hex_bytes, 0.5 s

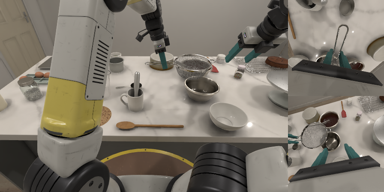R 367 231 545, 1 82 57, 100 0 -1, 65. L 104 324 692, 30 95 10, 1 -11 99, 25. Camera 506, 0 60 80, 100 0 0

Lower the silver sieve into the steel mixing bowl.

80080180080080080068250B7409BB800800800FFF
